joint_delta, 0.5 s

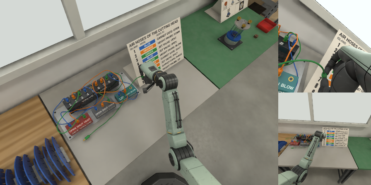R joints 17 35 91 7 -75 -8, 794 -166 141, 24 -3 -97, 96 -12 24, 2, tips 21 40 128, 25 69 131, 8 54 77, -13 51 69. Torso joints 614. Base. Camera 384 187 948, 36 -30 -88, -52 -85 7

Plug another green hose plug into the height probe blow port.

R495507465562501682498t501506498i500495497m500500499r500500499 B500500500
